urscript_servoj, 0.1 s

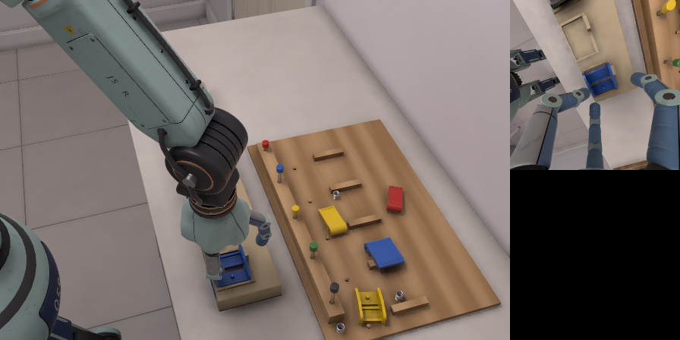R joints 20 11 129 18 35 14, 335 -89 91, 4 13 -99, 66 -75 -7, 51, tips 0 -17 147, 57 33 146, -15 8 147. Torso joints 280. Base. Camera 273 -580 794, 16 67 -73, 97 -23 0
servoj([0.3461, 0.1905, 2.2552, 0.3221, 0.6048, 0.2429])
rq_move(164)
set_thumb([0.000, -0.017, 0.147])
set_index([0.057, 0.033, 0.146])
set_middle([-0.015, 0.008, 0.147])
set_torso([0.280])
set_base([0.000, 0.000, 0.0000])

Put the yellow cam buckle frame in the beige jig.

servoj([0.3452, 0.2195, 2.1299, 0.2661, 0.7451, 0.0739])
rq_move(165)
